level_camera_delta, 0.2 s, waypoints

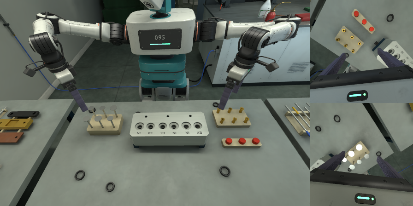R -373 438 477, 0 100 0, -64 0 77, 128. L 296 467 476, -4 100 0, -68 -3 -73, 128. Base. Camera 664, -5 71 71, 100 7 0

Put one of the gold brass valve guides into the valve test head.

R500500500 L510500500500502496500 B500500500
